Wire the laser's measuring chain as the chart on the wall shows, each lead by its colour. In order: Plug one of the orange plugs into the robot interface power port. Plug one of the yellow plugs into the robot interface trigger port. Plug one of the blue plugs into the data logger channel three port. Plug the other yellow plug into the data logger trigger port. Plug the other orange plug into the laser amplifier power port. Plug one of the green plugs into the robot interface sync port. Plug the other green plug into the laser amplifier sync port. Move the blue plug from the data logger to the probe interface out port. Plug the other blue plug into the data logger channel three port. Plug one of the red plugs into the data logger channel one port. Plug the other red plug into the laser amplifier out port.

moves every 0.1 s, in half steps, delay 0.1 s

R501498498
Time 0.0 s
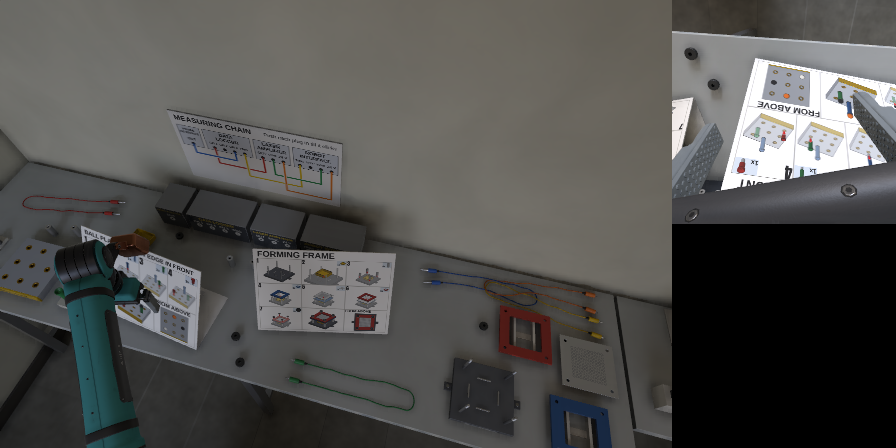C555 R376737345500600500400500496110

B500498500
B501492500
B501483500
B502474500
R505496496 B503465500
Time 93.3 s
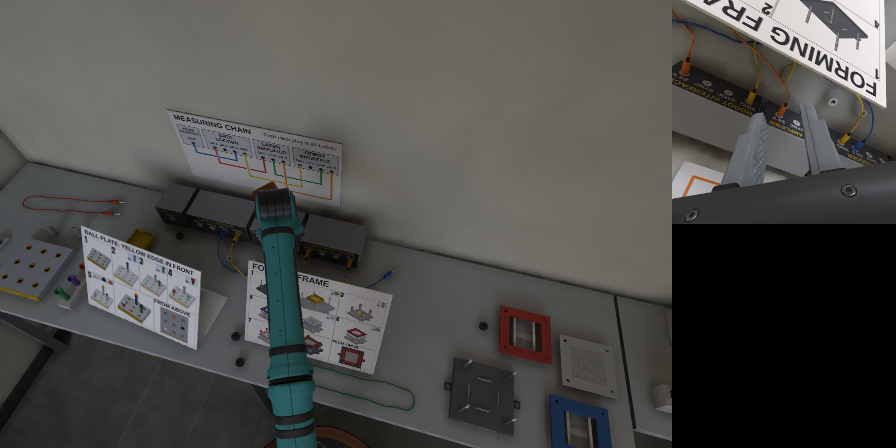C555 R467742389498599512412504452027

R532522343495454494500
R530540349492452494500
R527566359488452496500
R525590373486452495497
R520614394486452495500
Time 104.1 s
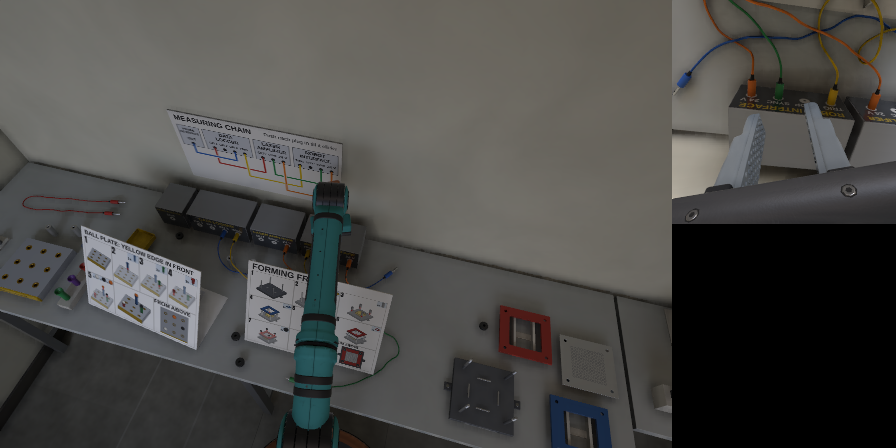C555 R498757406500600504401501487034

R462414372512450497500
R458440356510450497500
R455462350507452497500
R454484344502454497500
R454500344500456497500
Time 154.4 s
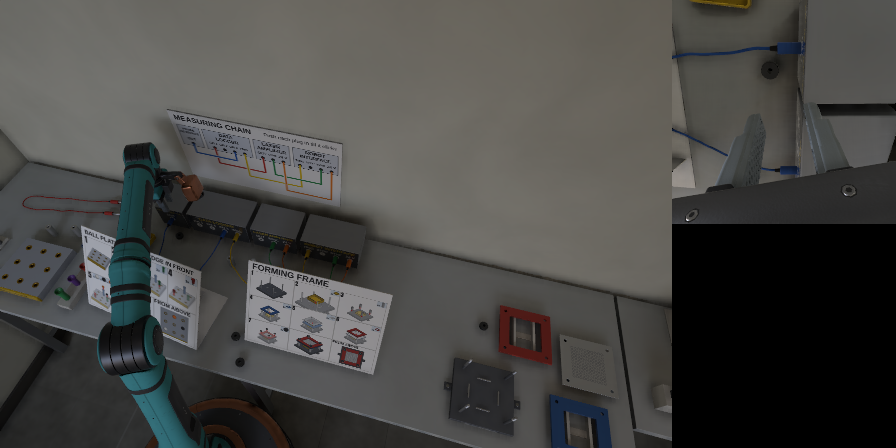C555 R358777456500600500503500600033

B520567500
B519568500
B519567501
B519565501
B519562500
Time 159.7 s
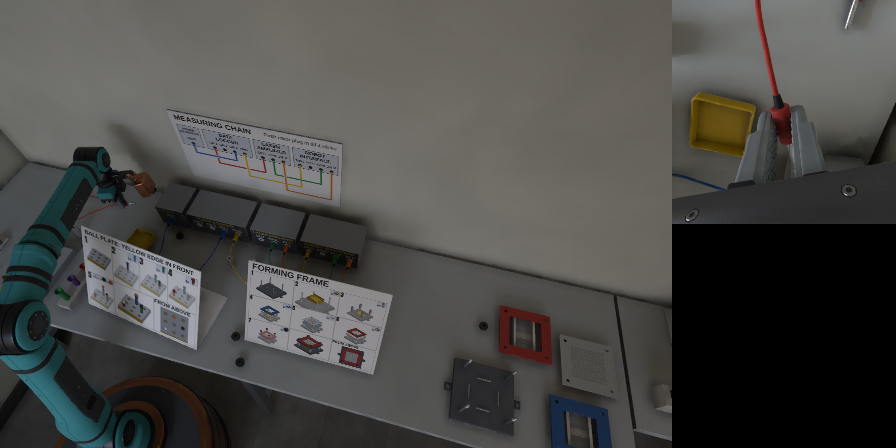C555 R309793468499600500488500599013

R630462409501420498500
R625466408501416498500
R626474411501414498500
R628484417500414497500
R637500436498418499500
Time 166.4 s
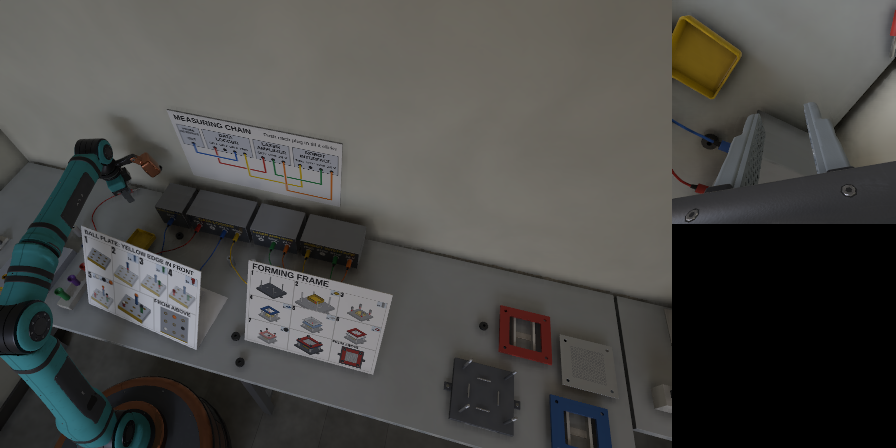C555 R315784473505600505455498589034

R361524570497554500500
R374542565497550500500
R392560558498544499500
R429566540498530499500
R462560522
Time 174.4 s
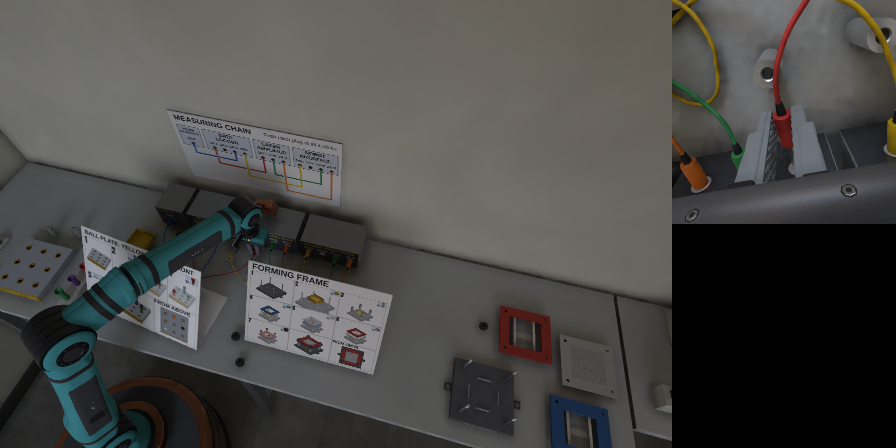C555 R432806428500600500403500525013

hold
R498496499
hold
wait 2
R498496503
R500496507501500498500
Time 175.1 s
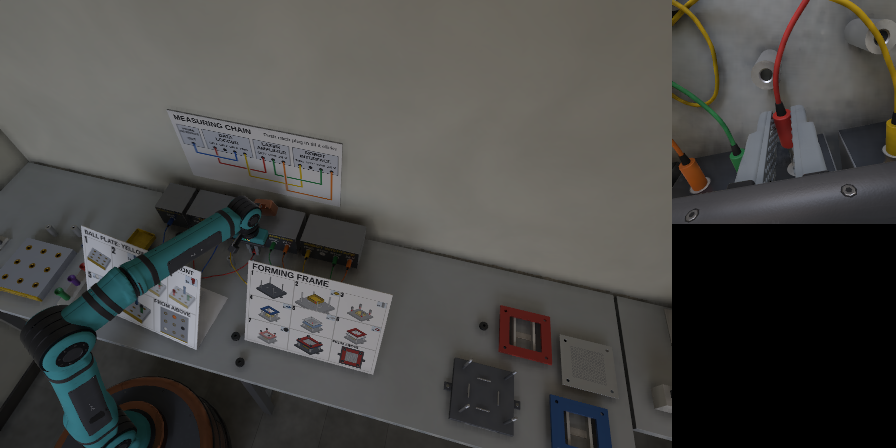C555 R432806428500600500403500525013

R501500513507500497500
R502502511512500497500
R502504511518500496500
R502502511519500494500
R501502513515500496500
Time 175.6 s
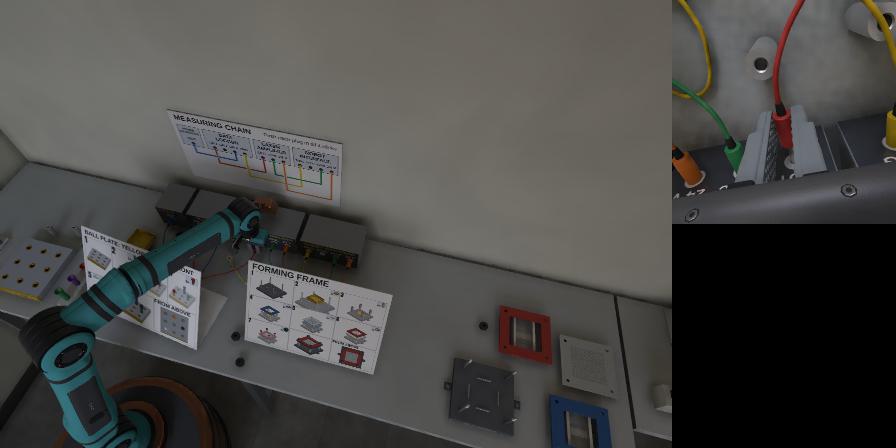C555 R432807431501600505403500525013

R501500513
R502498514
R502496514
R502496514
R502496514
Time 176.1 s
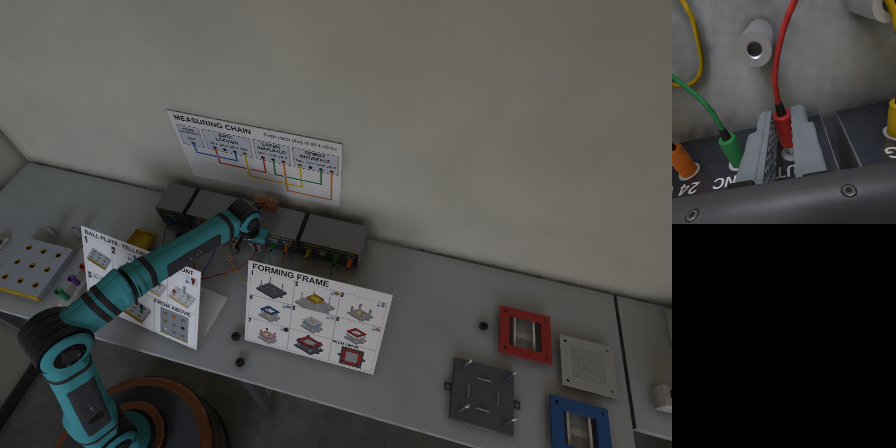C555 R433807434503599511403500525013

R503496517
R503498520
R498498499500500500500
R496496492501500498500
hold
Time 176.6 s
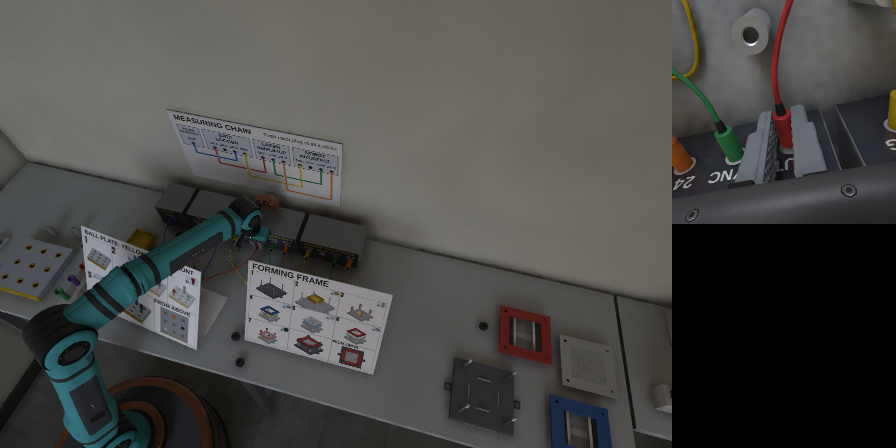C555 R434807436503599511403500526013

hold
R496496492499498502500
hold
R496496495
R496496499500498500500
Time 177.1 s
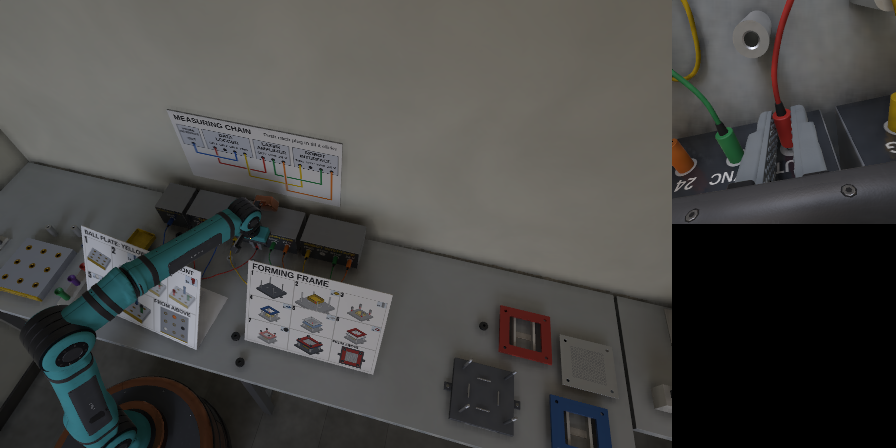C555 R434808435503599512403500525013

R498494503
R498494506500496500500
hold
R498496506502498501500
hold
hold
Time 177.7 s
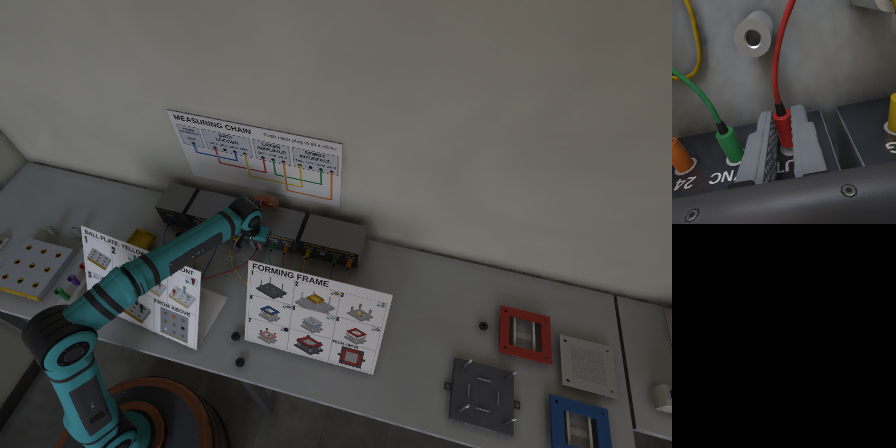C555 R434807435503599511403500525013

R498496503
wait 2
R498496503
R500496507
R502496511
R502496514
R502496514503500500500
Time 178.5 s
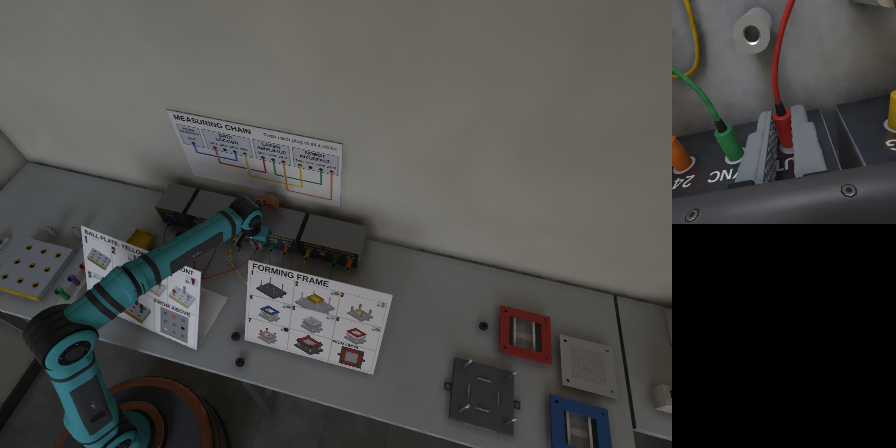C555 R434807436502599511403500524013

hold
hold
R499496502
R498496499503500500520
R497496498
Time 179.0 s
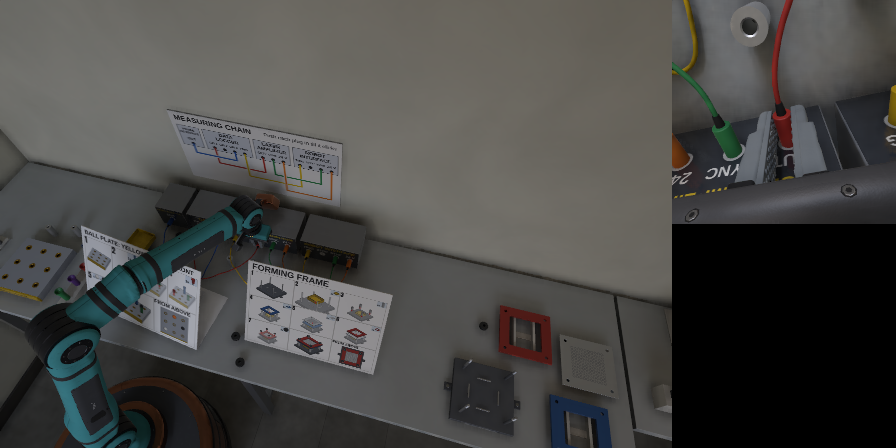C555 R434807437502599511403499524014

hold
R496494495501500498500
R498490496
R500466497
R501434496500504500500
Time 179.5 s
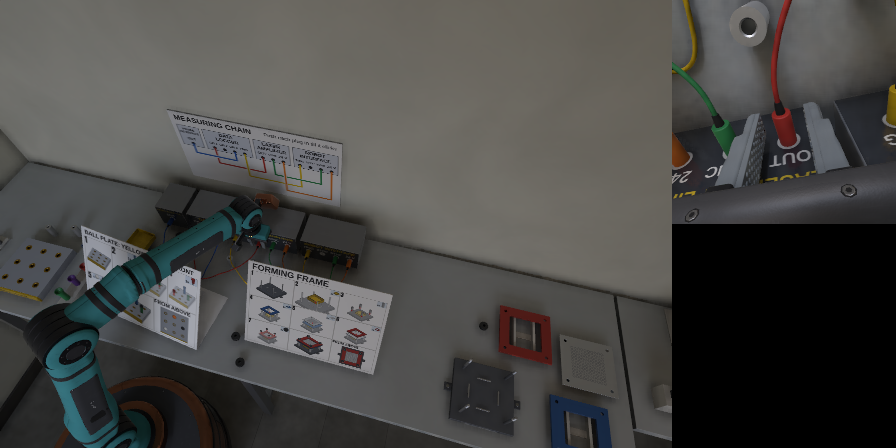C555 R434807437502599512403500524033

R507394490502516501500
R516366482503532502504
R527350473503548502500
R533344467502560501503
R540346462500566497500
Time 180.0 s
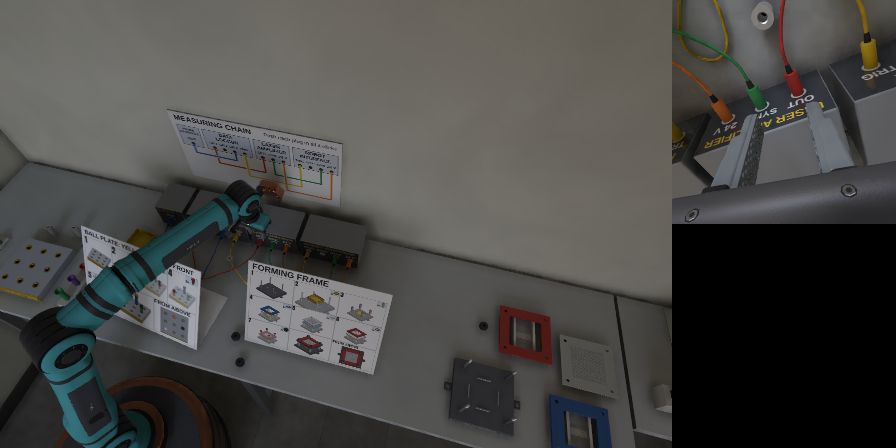C555 R437782434504599513410498544039

R546348457499570492500
R557360445496570485500
R566374436495570479504
R578398423490570476500
R591420411487568473500
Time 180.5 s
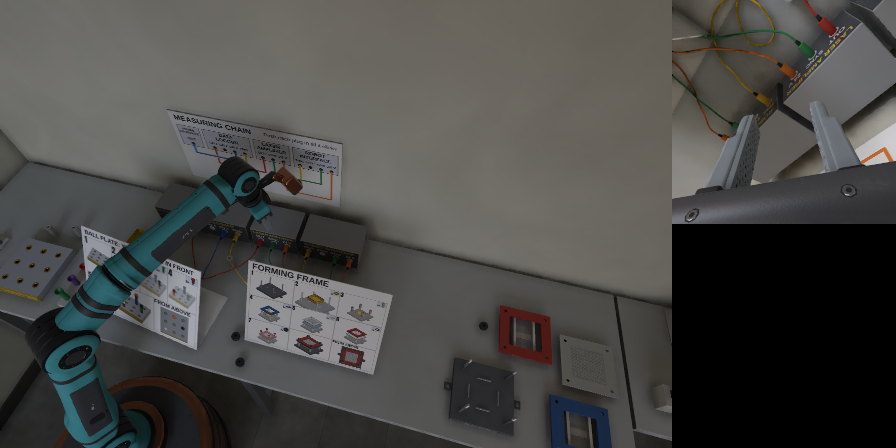C555 R449752423517598506444505582043

R605448395481566474500
R613470384478562476504
R619490376471560479500
R618500373466558483500
R613510377462552485500
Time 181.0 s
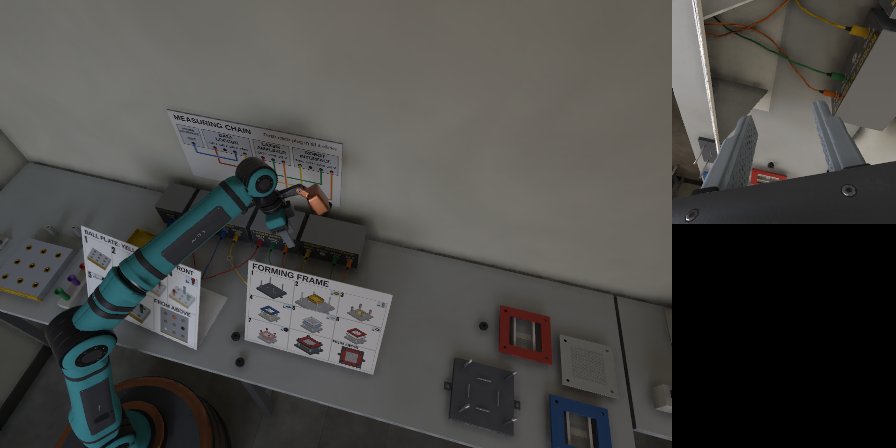C555 R473743400531593480490524597047

R605514385459546488500
R581516408464536492500
R558514433470526493503
R532506459
R512502479490506497500
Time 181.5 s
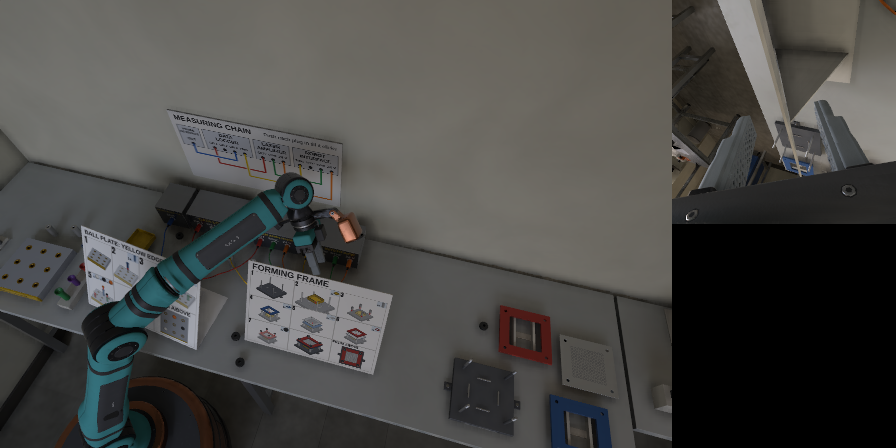C555 R492747380527583450520546587050

hold
hold
hold
hold
hold
hold
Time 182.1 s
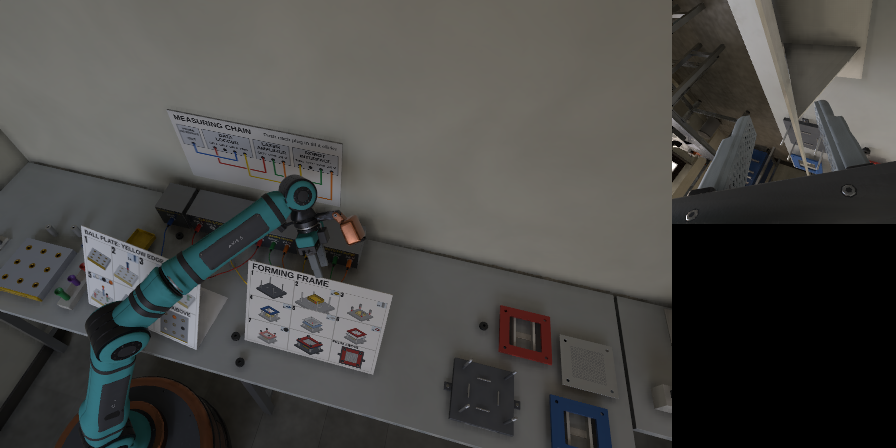C555 R493747379527581447521548585050

hold
R500498497
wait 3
R493522483
R489548470
R486562461
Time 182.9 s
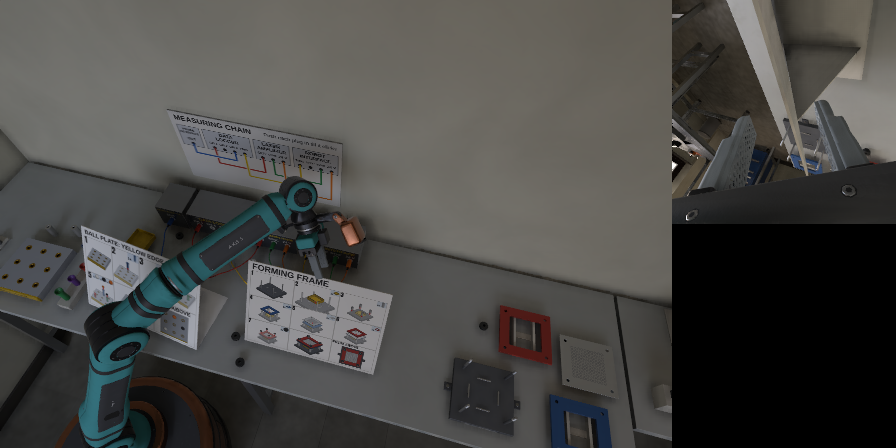C555 R493749378527581447521548585050

R490558463
R493540475
hold
hold
R497498498502500501460
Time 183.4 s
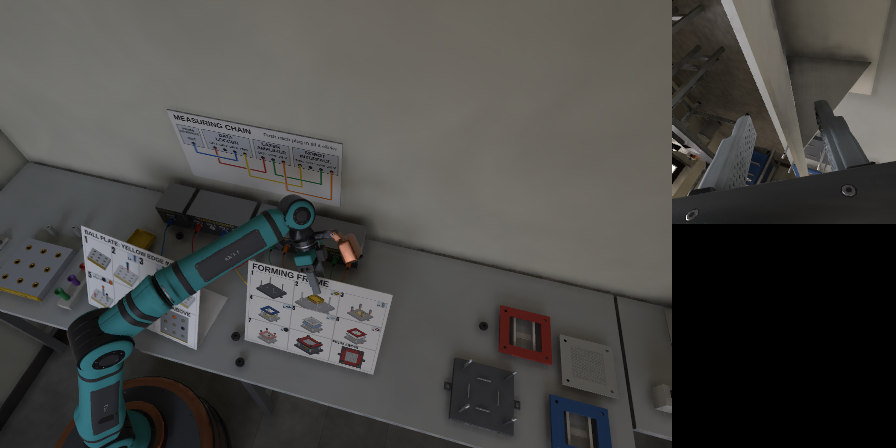C555 R491759372527581447521548585050

R497496498500500500460
R497496498500500500460
R497496498500500500479
hold
hold
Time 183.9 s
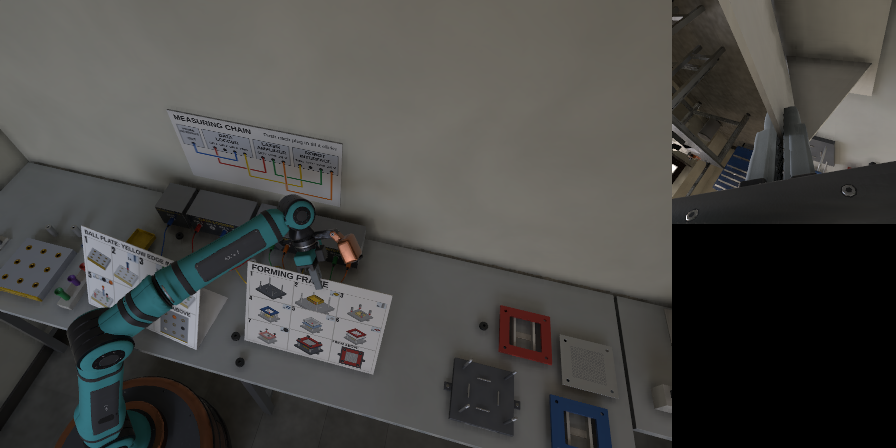C555 R491759372526581447521549585003

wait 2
R504494522503492500500
R509490549502484501500
R514490577500476500500
R517492586500474500500
R512498575501478498500
R509502553503484500500
